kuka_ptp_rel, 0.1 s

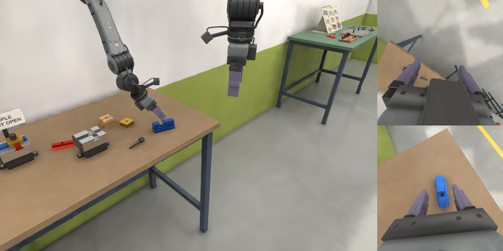R joints 57 13 -133 57 -20 29 -159, 335 -71 90, -35 48 -81, 81 59 0, 60. L joints 30 0 0 75 -1 -105 86, 594 243 353, 0 0 -100, 100 -8 0, 94. Torso joints 786. Base. Camera 1291 230 644, -83 -15 -53, -17 99 -1

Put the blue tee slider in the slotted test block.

R: PTP_REL {A1 -1.54, A2 -1.31, A3 -0.17, A4 -2.50, A5 0.48, A6 0.54, A7 -0.07}
